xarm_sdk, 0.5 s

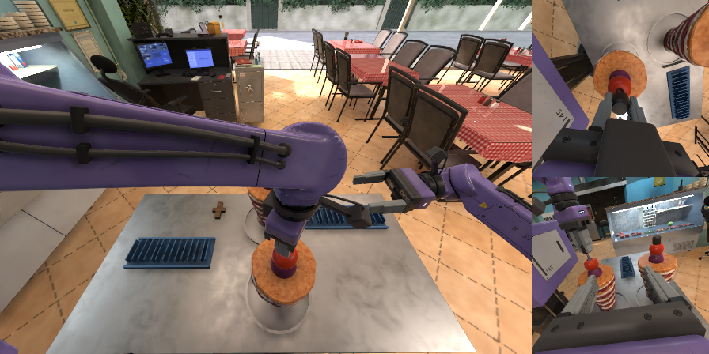R 415 -244 386, -1 99 -17, 100 1 0, 80. L 291 -41 387, 1 0 -100, 87 -49 0, 30. Base. Head 0 45. Camera 132 0 722, 71 0 -70, 0 -100 0
right.set_servo_cartesian([415.2, -244.1, 386.3, 179.7, -80.2, 90.8])
right.set_gripper_position(725)
left.set_servo_cartesian([290.5, -41.1, 386.9, 179.7, -0.2, 60.9])
left.set_gripper_position(269)
base.move(0.0, 0.0, 0.0)
head.move(0.1, 44.8)

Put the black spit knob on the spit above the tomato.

right.set_servo_cartesian([415.2, -244.2, 386.4, 179.7, -80.2, 90.8])
left.set_servo_cartesian([289.3, -42.1, 383.0, 179.7, -0.2, 60.9])
left.set_gripper_position(218)
